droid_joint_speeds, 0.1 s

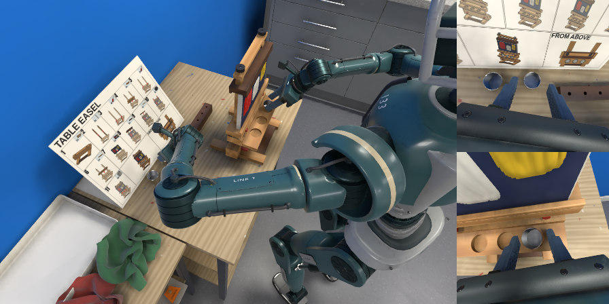R joints 59 27 -77 108 41 -67 40, 480 17 149, 46 39 -80, 65 -76 0, 48. L joints 79 65 -110 97 41 -47 80, 532 410 80, 54 20 -82, 35 -94 0, 52. Torso joints 417. Base. Camera -62 572 921, 47 -33 -82, -55 -83 1

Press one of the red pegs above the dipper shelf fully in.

[-0.04, -0.06, -0.03, -0.12, -0.05, 0.07, -0.02, 0.56, 0.00, 0.00, 0.00, 0.00, 0.00, 0.00, 0.00, 0.52, 0.000, 0.000, 0.000, 0.00]
